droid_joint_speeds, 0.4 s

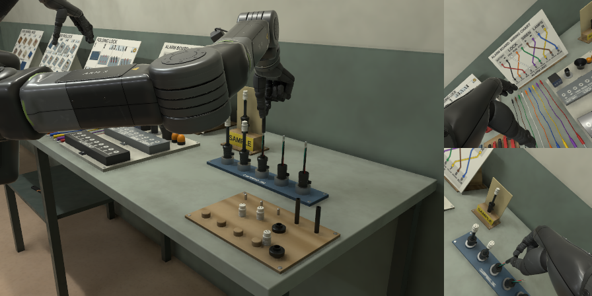R joints 114 63 -91 92 93 -62 15, 586 -313 972, 2 10 -99, 96 29 5, 0, tips 16 39 124, 16 55 125, 6 44 67, -10 41 59, -21 41 54. L joints 112 71 -56 109 86 -103 35, 439 361 1104, 0 0 -100, -100 0 0, 96, tips 15 12 123, 21 -106 124, 4 -106 125, -13 -107 122, -28 -104 102. Torso joints 184. Base. Camera -113 -926 1197, 64 70 -32, 74 -68 0

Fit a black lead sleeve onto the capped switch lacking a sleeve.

[-0.08, 0.02, -0.02, 0.04, -0.05, 0.09, 0.02, 1.00, 0.000, -0.011, 0.001, -0.001, 0.011, 0.003, 0.000, 0.000, 0.000, 0.000, 0.000, 0.000, 0.000, 0.000, 0.000, 0.00, 0.00, 0.00, 0.00, 0.00, 0.00, 0.00, 0.00, 0.000, 0.000, 0.000, 0.000, 0.000, 0.000, 0.000, 0.000, 0.000, 0.000, 0.000, 0.000, 0.000, 0.000, 0.000, 0.000, 0.000, 0.000, 0.000]
